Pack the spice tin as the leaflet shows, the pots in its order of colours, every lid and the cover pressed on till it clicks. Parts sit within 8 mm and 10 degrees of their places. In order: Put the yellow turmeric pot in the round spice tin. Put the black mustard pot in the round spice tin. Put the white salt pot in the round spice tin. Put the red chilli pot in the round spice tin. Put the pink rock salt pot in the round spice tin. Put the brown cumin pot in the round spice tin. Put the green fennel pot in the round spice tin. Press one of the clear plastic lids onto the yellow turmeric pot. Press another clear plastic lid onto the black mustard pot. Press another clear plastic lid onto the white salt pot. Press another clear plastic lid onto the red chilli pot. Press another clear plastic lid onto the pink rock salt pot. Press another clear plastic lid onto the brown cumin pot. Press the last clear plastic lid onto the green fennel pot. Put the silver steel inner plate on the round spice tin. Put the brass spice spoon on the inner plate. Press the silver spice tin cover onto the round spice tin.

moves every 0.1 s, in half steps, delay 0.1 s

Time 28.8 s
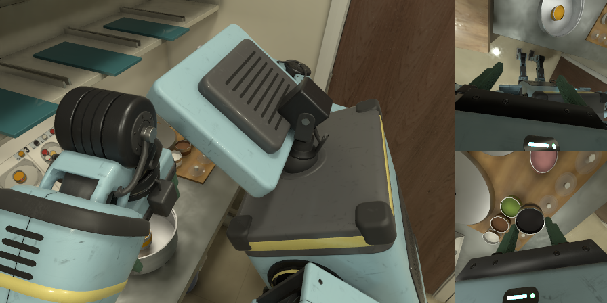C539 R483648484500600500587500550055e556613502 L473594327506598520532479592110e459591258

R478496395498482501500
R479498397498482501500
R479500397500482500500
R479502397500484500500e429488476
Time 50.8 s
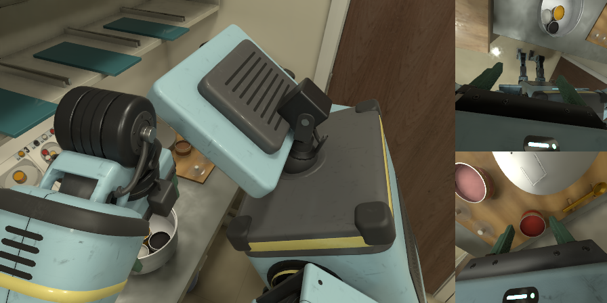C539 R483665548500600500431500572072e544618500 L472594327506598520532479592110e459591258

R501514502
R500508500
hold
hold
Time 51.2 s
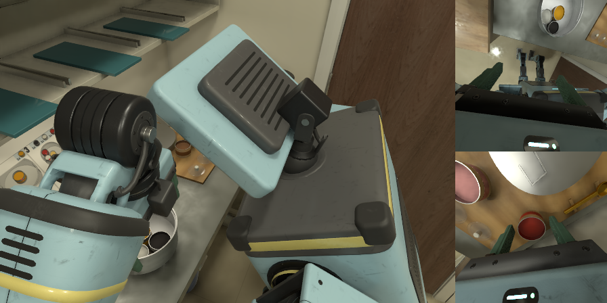C539 R483667548500600500431500572072e543620500 L472594327506598520532479592110e459591258

R500500500500500500473
hold
R503500501
hold
hold
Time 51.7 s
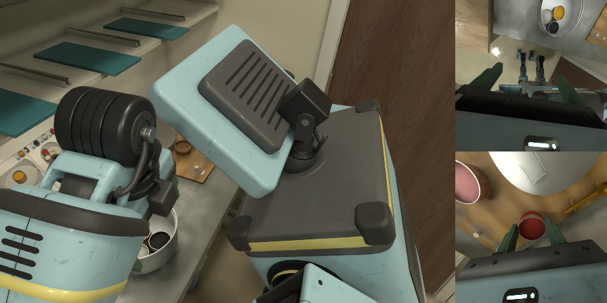C539 R484667548500600500431500572054e543620500 L472594327506598520532479592110e459591258

hold
R498492501
R498484501
R500468500e499482498
R502456499e499478498
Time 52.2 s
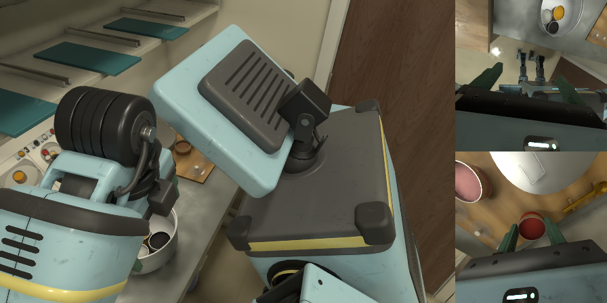C539 R483664549500600500431500572053e543618500 L472594327506598520532479592110e459591258

R500452500e497476497
R499460498
R500470500
R500480500
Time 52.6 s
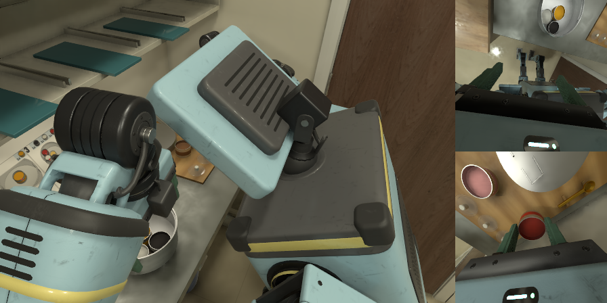C539 R484656548500600500431500572053e542614500 L472594327506598520532479592110e459592259

hold
hold
hold
R496496489
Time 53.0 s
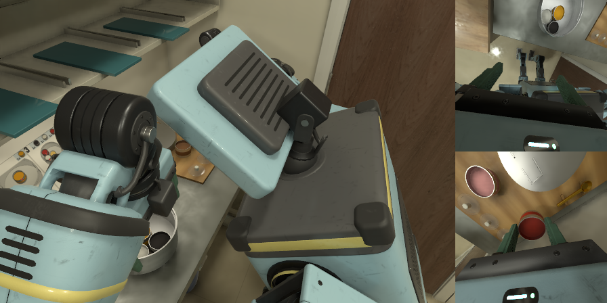C539 R484654548500600500431500572053e542613500 L472594327506598520532479592110e459592259

R492492475
R487486451
R482482432
R474480411500502500500
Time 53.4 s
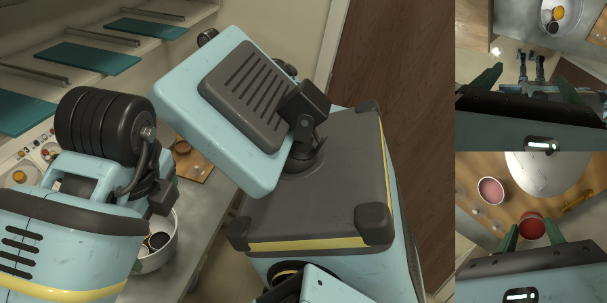C539 R482652541500600500431500572053e544614500 L472594327506598520532479592110e459592259

R469482398
R468486390
R470490389498502501500e500496500
R470494389
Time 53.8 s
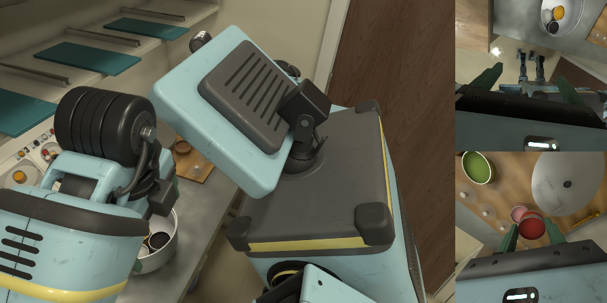C539 R475649519500600501432499573053e547615501 L472594327506598520532479592110e459592259

R467496388498502501500
R465502389
R466504391499502498500
R468502390e461496487
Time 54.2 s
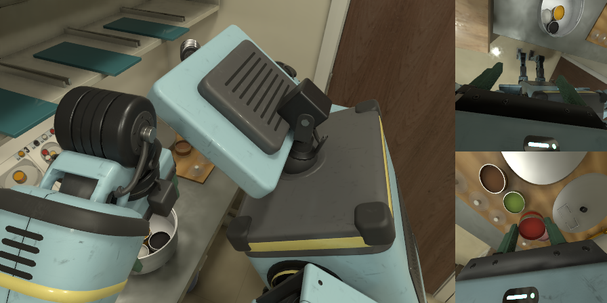C539 R468649496500600501433499574053e544615500 L472594327506598520532479592110e459592259

R468500390498502501500e453492484
R468498390498502501500
R468498390
R471496391500502500500
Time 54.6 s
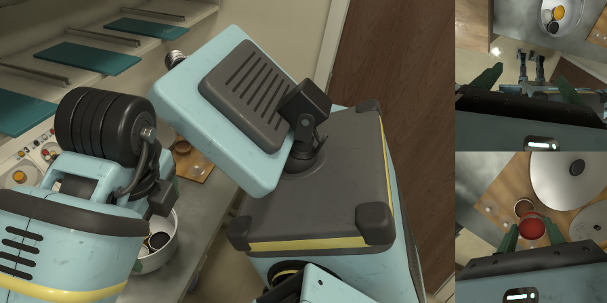C539 R461649472500600500434500575053e534614497 L472594327506598520532479592110e459592258

R475498392
R473500392e439490464
R471502393498502501500
R467500393
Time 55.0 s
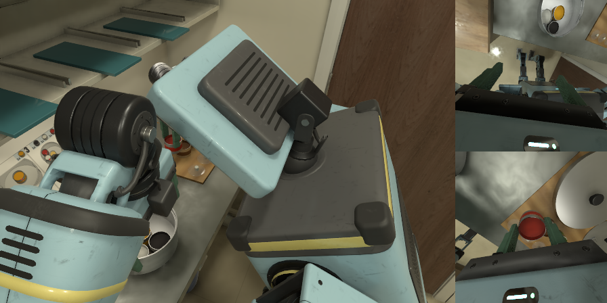C539 R455649449500600501435500576053e520613490 L472594327506598520532479592110e459591259

R464500392
R465502393500502500500
R467502393e438490434
R469500392e443486430
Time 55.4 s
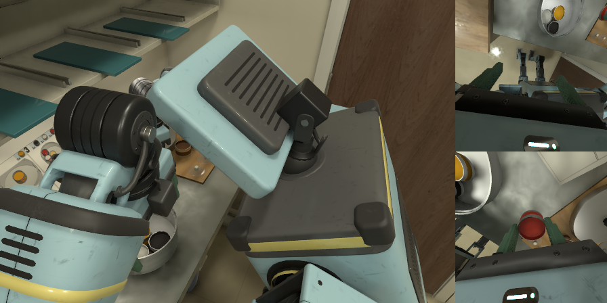C539 R448649426500600500436500577053e505612478 L472594327506598520532479592110e459591259

R471496391500502500500
R471498393
R472500395
R472500395499502503500
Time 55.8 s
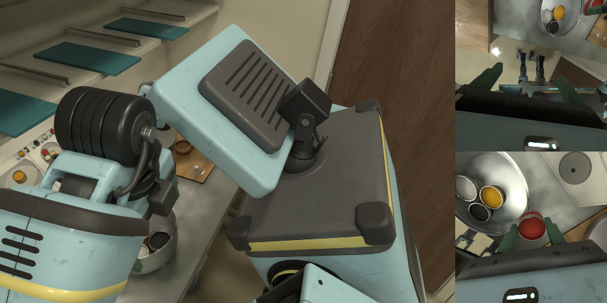C539 R441649400501600500437500578053e490610456 L472594327506598520532479592110e459591258

R471500393e464488409
R473500397
R473500403500502500500
R477502419
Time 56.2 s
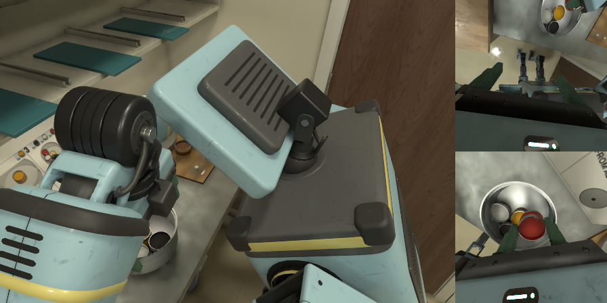C539 R436649380500600500438500578053e485608441 L472594327506598520532479592110e459592259

R480502439
R485500461
R491498478
R496498491
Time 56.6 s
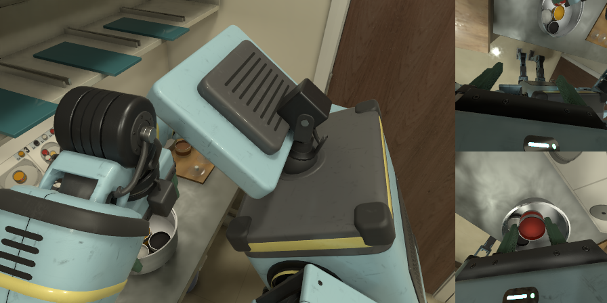C539 R432649369500600500439500579053e482608426 L472594327506598520532479592110e459591259

R497498497
hold
hold
R500500500
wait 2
R501508502
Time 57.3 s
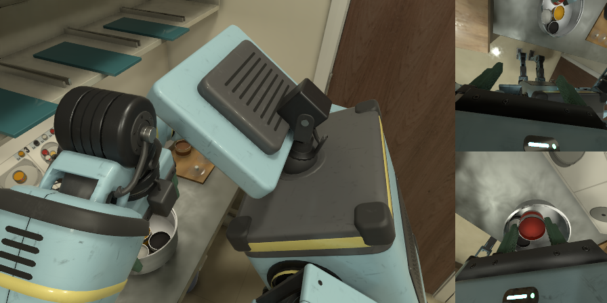C539 R431649368500600500438500579053e482608424 L472594327506598520532479592110e459592259

R503520501
R503538501
R502552499e499520509
R501556502
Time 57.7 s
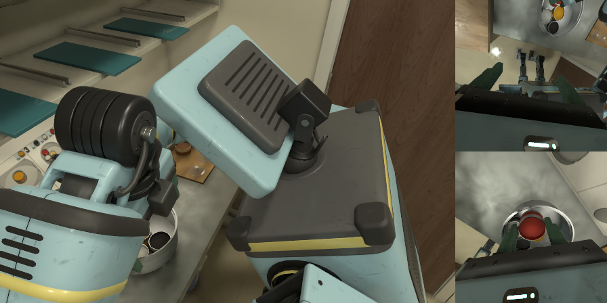C539 R432655368500600500439500579053e482611425 L473594327506598520532479592110e459592259

R501552502
R501546502
R501536502
R501524502
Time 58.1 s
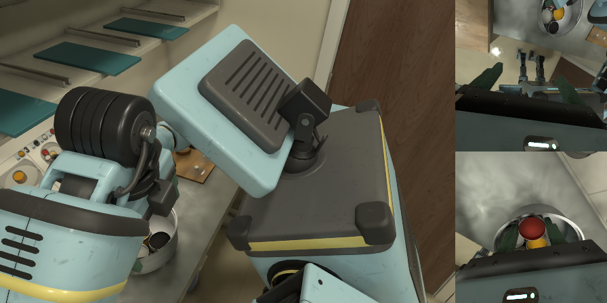C539 R432666368500600500438500579053e482616426 L472594327506598520532479592110e459591258

R500516500
hold
hold
R500500500
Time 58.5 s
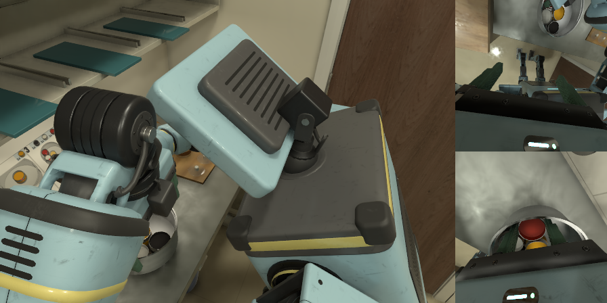C539 R432669368500600500438500579053e482618427 L472594327506598520532479592110e459591258

hold
R500500500500500500515
R500500500500500500506
hold
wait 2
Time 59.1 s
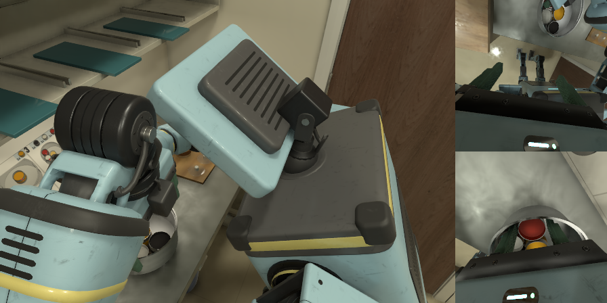C539 R432669368500600500438500579059e482618427 L472594327506598520532479592110e459591258

hold
R500488500
R500474500
R499452498
R500438500500500500513
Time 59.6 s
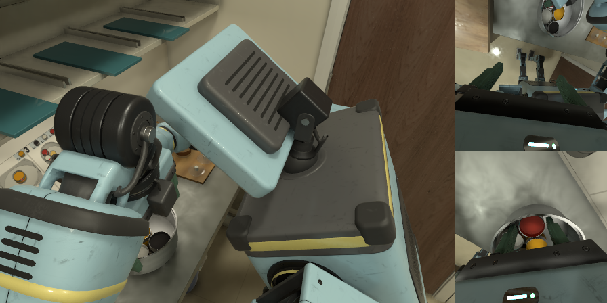C539 R432665368500600500438500579059e482617427 L472594327506598520532479592110e459591258

R504436516500496500500
R513444538500492500500
R520464567500488500500e512478570
R526484589500484500500
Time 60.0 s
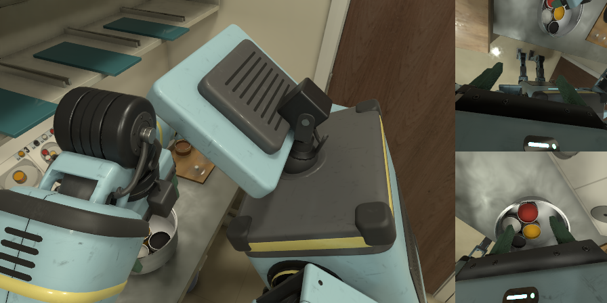C539 R433652373500600500435500576072e482611430 L472594326506598520532479592110e459591258

R532496599500480500500
R535502600500480500500
R536504604501480497500
R534504605501478497500e544504590
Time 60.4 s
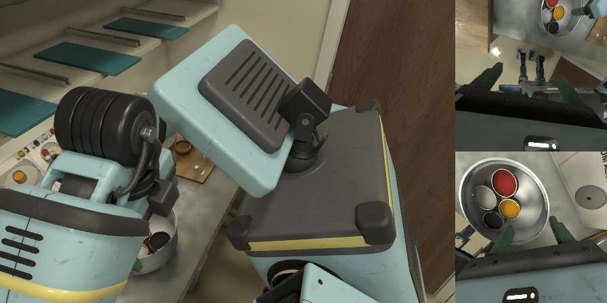C539 R440651395499600500425499566072e488611451 L472594327506598520532479592110e459591258

R532504605500478500500
R532504604500480500500
R534506603501480497500
R533508601501480497500
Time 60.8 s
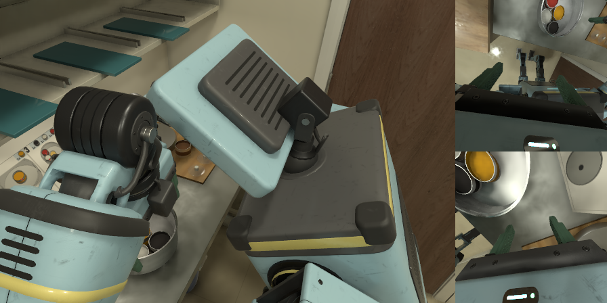C539 R447652417499600500416499554072e498613470 L473594327506598520532479592110e459591258

R532508604500480500500e565506567
R532506604500478500500e567504562
R534502603500478500500e566504554
R535502600502480499500e572506552
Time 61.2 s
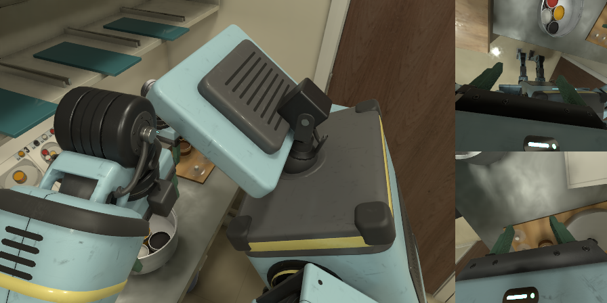C539 R454654439499600500408500540072e512615484 L472594327506598520532479592110e459592258

R535500600502480499500e569504544
R535504600499480498500e569508540
R533504601500480500500e570506535
R533506601500480500500e565506528
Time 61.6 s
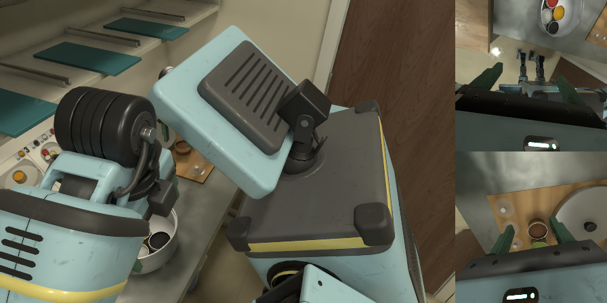C539 R462654461500600499403500525072e527616494 L472594327506598520532479592110e459592259

R534502603502480499500e565502524
R535502602502480499500e559500520
R534502603502478499500e556500517
R534502603500478500500e550502513
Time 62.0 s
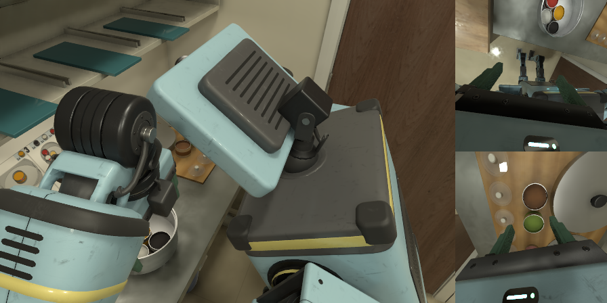C539 R469655483500600500401500510072e541617500 L472595327506598520532479592110e459591258

R532502605500480500500e545498510
R531508602500482500500
R531510595502482499500
R529510585503484501500
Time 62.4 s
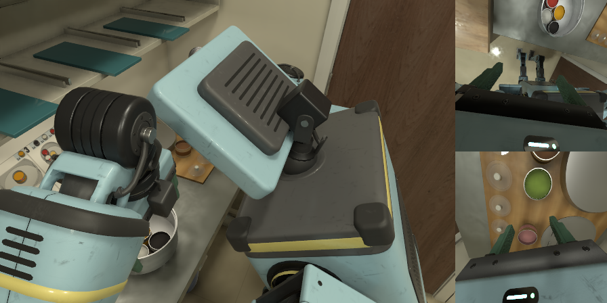C539 R477656507500600500400500494072e552617502 L472594327506598520532479592110e459592259

R526518567500486500500
R519524548500488500500
R509522529502492499500
R505518513
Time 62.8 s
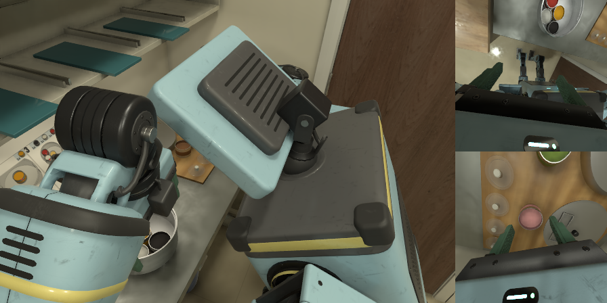C539 R481660518500600500401500486072e555618503 L473594327506598520532479592110e459592259

R501512504
hold
hold
R499500498
hold
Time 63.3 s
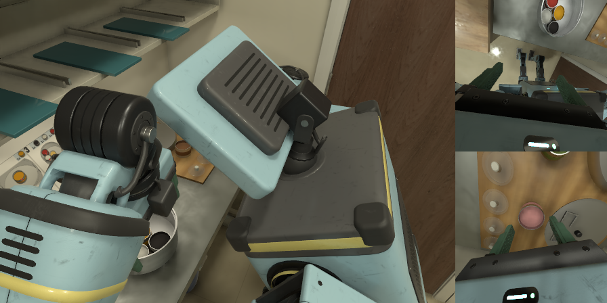C539 R481662519500600500401500485072e556619503 L472594327506598520532479592110e459592259

hold
hold
R498506501
R498512501
R497520499
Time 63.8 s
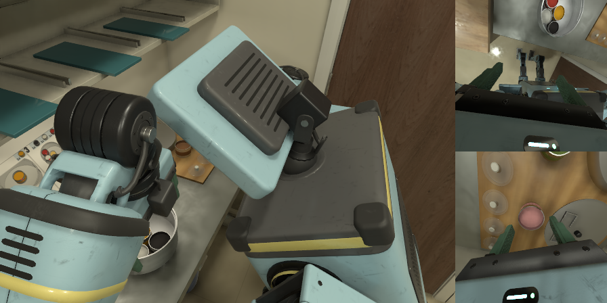C539 R481663519500600500401500485072e556619503 L473594327506598520532479592110e459592259

R497522499
R498518501
R498512501
hold
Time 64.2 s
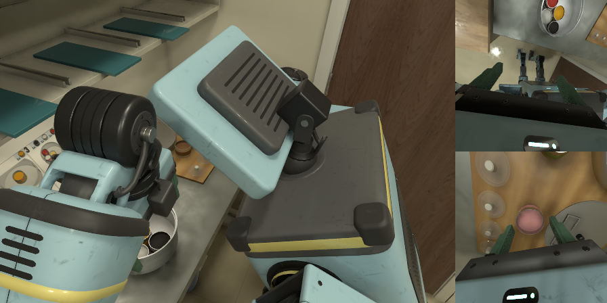C539 R481667519500600500401500485072e556620503 L472594327506598520532479592110e459592259

hold
R500500500500500500472
hold
hold
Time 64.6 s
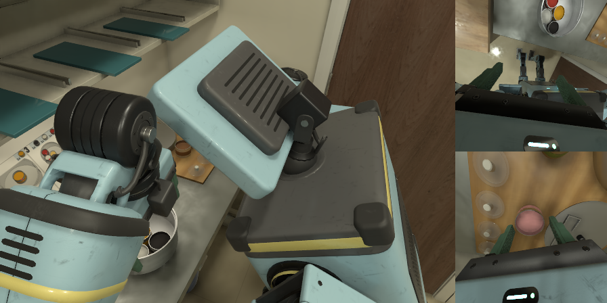C539 R481667519500600500401500485064e556621503 L472594327506598520532479592110e459592259

hold
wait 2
R500490500
R500480500
R500466500
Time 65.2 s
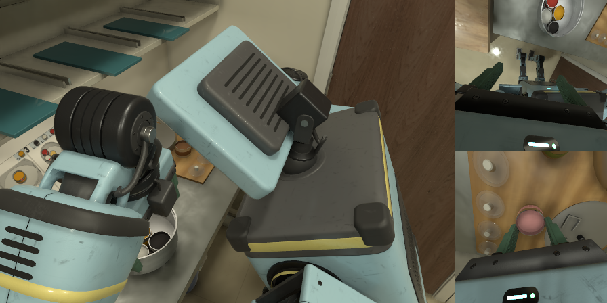C539 R481667519500600500401500485055e556620503 L472594327506598520532479592110e459592259

R500454500
R500452500
R499460498
R499472498
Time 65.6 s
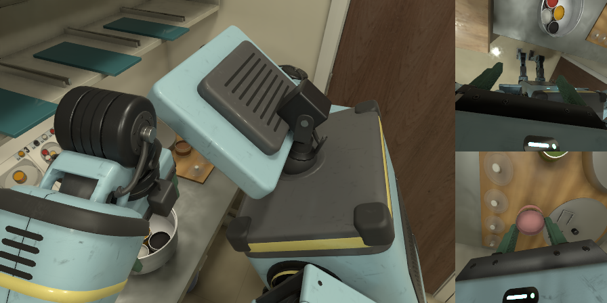C539 R481657519500600500401500485055e554618502 L472594327506598520532479592110e459592259

R500482500
Re500488500
hold
hold
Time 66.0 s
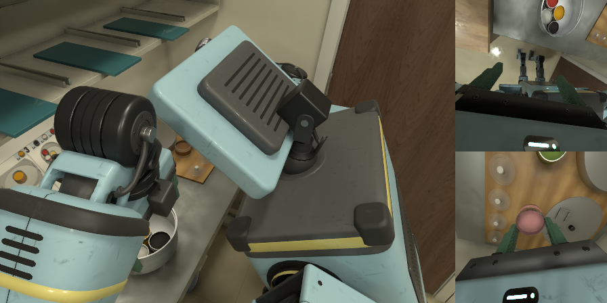C539 R481654519500600500401500485055e554617502 L472594327506598520532479592110e459592259

hold
R496496491501498502500
R493494477501494502500
R483488457500490500500
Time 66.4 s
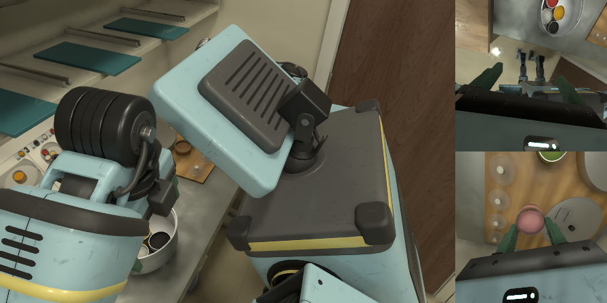C539 R480654518500600500401500485055e554616502 L472594327506598520532479592110e459591258

R475484437499486498500
R468482418499482498500
R467482405498480501500
R465484400498478501500
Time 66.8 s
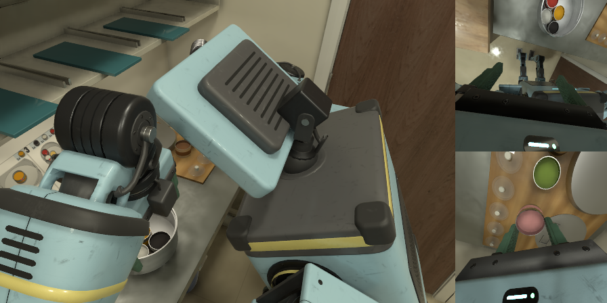C539 R476651505500600501403500475055e550616502 L472594327506598520532479592110e459591258

R465486400500476500500
R462490401500476500500e449490485
R460494402500478500500e446488482
R460496402500478500500
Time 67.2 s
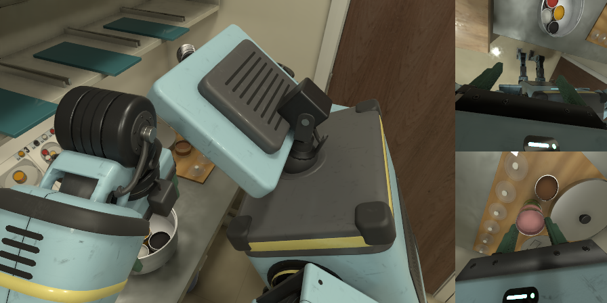C539 R468648484500600500409500459055e540615499 L472594327506598520532479592110e459591258

R461500399499478498500
R461498399498478501500
R463502399498478501500
R463502399500478500500e435492461
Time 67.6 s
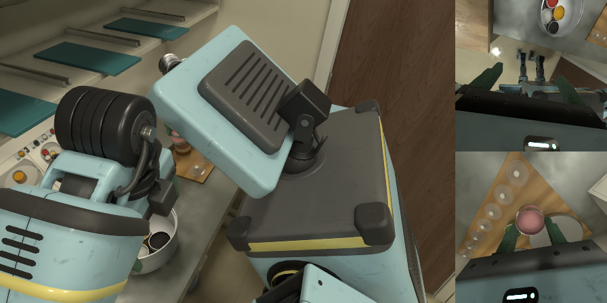C539 R459648463500600500417500444055e527614494 L472594327506598520532479592110e459592259

R461504399500478500500e432480453
R459502400500478500500e438474451
R460500402498478501500e435480444
R460498402498478501500e438488440
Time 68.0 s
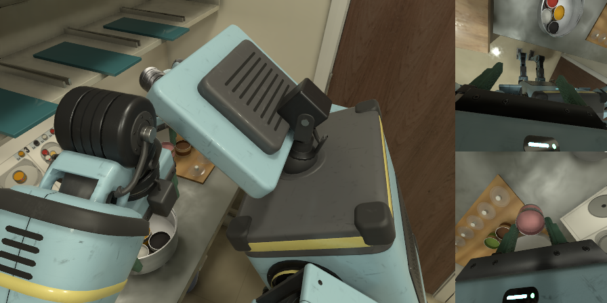C539 R451648441500600500427501431055e512611484 L472594327506598520532479592110e459592259

R459502400500478500500e437494432
R460502398501478502500e439494427
R459498396501478502500e444494421
R460500398500478500500e448496417
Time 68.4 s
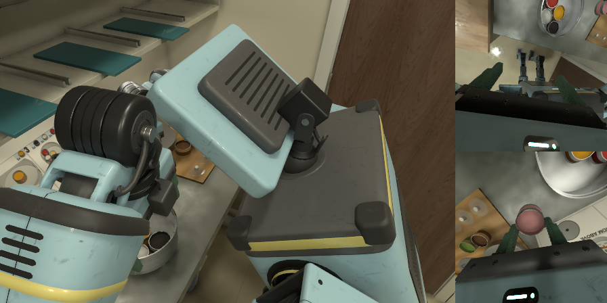C539 R442648419500600500439500420055e499609469 L472594327506598520532479592110e459591259

R462500401498478501500e454492415
R464502409498480501500
R465498417501482502500
R473502431501484502500
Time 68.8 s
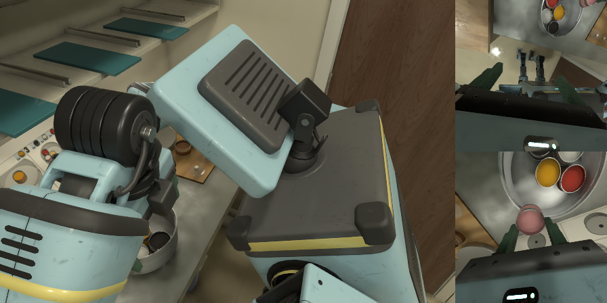C539 R434648398500600500453500412055e488607451 L472594327506598520532479592110e459591258

R479500446501488502500
R487500466498492501500
R493500481
R497500493
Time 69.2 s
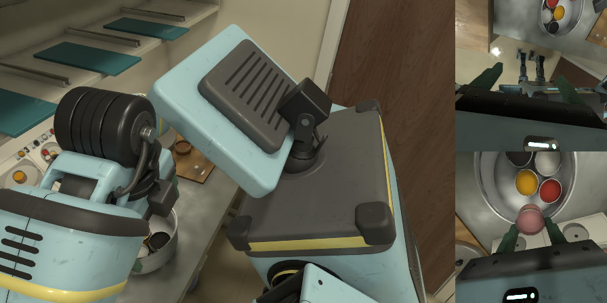C539 R429649386500600500462500408055e484607438 L472594327506598520532479592110e459591258

hold
hold
R500500500
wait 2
R502508499
R503518497
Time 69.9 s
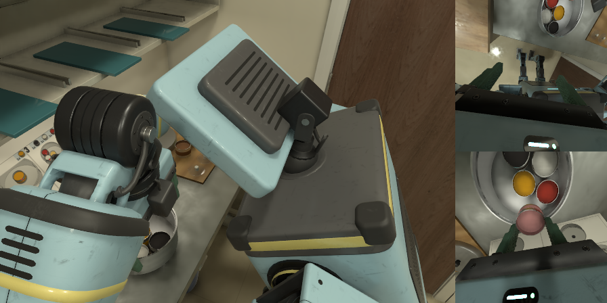C539 R429649385500600500462500408055e484608438 L472594327506598520532479592110e459591258

R503538497
R502552499
R503560501e499528509
R503558501e498524505
